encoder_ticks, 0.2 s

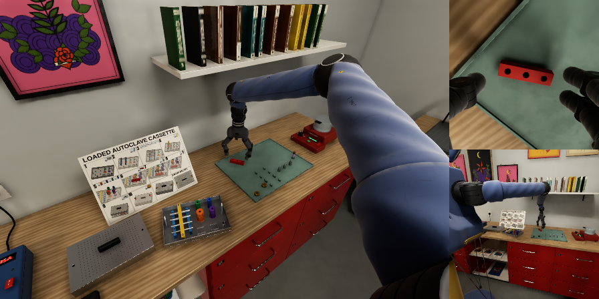R joints 100 39 -125 67 -66 18 -115, 925 -481 73, -1 0 -100, -59 -81 0, 89, tips 0 -56 177, 15 54 179, -15 55 178. Torso joints 784. Base. Camera 138 -44 755, 73 -34 -59, -42 -91 0
3184,2488,622,2806,1297,2254,744,89,0,-56,177,15,54,179,-15,55,178,784,0,0,2048

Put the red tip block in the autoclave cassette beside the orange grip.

3181,2488,623,2804,1300,2252,745,89,0,-57,177,15,55,179,-15,55,178,784,0,0,2048
